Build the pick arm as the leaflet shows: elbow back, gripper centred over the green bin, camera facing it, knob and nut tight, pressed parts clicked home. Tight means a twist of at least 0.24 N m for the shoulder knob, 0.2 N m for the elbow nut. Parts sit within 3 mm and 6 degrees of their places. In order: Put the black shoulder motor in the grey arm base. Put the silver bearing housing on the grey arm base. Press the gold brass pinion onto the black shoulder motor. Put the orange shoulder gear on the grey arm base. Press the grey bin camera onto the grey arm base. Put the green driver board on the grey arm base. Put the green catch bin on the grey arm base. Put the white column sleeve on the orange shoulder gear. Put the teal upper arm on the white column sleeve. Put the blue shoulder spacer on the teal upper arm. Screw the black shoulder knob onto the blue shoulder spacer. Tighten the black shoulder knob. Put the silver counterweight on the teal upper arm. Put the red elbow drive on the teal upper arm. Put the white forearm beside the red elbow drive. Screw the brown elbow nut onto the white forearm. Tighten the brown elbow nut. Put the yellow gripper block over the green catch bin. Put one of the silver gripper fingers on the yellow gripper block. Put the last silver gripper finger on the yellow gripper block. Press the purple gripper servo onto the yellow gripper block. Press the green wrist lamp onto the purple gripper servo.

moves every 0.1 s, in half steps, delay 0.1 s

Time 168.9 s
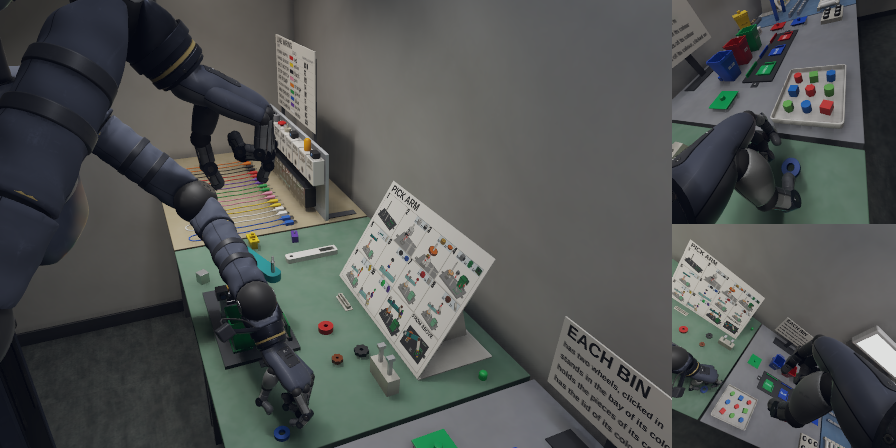C528 R473560390500600500593500537023t514521624i515574625m506543574r490540566l479539559e429563324 L478690414484595474416501554026t516482607i516424607m506456574r490460566l478461560e425624506

L500534502
L500536500
L500532500
L502528501
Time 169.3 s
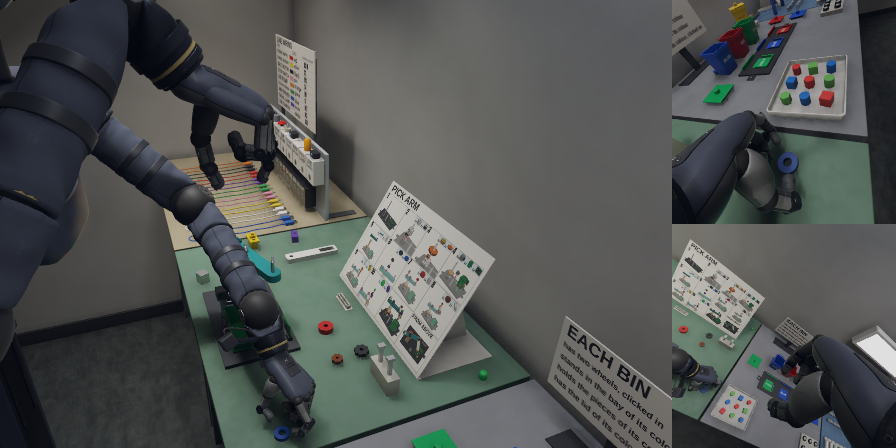C528 R473560390500600500593500537023t514521624i515574625m506543574r490540566l479539559e429563324 L478697414483595474416500554027t516482607i516423607m506456574r490460566l478461560e424625502

L502516501
L500506500
hold
hold
Lt501494500i501505500
